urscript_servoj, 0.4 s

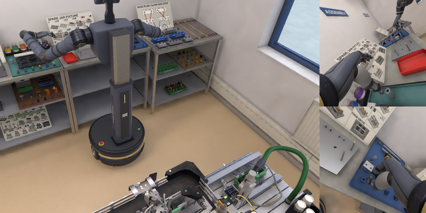R joints 38 58 -60 135 -153 83 -110, 430 -199 79, 0 0 -100, 100 -2 0, 0, tips 15 35 124, 16 55 126, 7 45 64, -10 42 57, -22 42 52. L joints 38 39 -6 63 102 -91 -76, 581 328 143, 15 -48 -86, -25 83 -50, 96, tips 15 12 123, 21 -106 124, 4 -106 125, -13 -107 122, -28 -104 102. Torso joints 730. Base. Camera -1597 701 1247, 61 -45 -65, -53 -84 8
servoj([0.6716, 1.0061, -1.0410, 2.3619, -2.6762, 1.4550, -1.9270]) # right
rq_move(254) # right
set_thumb([0.015, 0.035, 0.124]) # right
set_index([0.016, 0.055, 0.126]) # right
set_middle([0.007, 0.045, 0.064]) # right
set_ring([-0.010, 0.042, 0.057]) # right
set_little([-0.022, 0.042, 0.052]) # right
servoj([0.6703, 0.6872, -0.0992, 1.1029, 1.7765, -1.5965, -1.3256]) # left
rq_move(0) # left
set_thumb([0.015, 0.012, 0.123]) # left
set_index([0.021, -0.106, 0.124]) # left
set_middle([0.004, -0.106, 0.125]) # left
set_ring([-0.013, -0.107, 0.122]) # left
set_little([-0.028, -0.104, 0.102]) # left
set_torso([0.730])
set_base([0.000, 0.000, 0.0000])

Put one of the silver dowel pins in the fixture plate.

servoj([0.8262, 0.8956, -0.9954, 2.3909, -2.5321, 1.6593, -1.9313]) # right
set_thumb([0.017, 0.043, 0.122]) # right
set_index([0.018, 0.046, 0.123]) # right
set_ring([-0.010, 0.043, 0.057]) # right
set_little([-0.021, 0.041, 0.052]) # right
servoj([0.6718, 0.6869, -0.0998, 1.0997, 1.7762, -1.5972, -1.3271]) # left
set_base([0.000, 0.000, 0.0004])
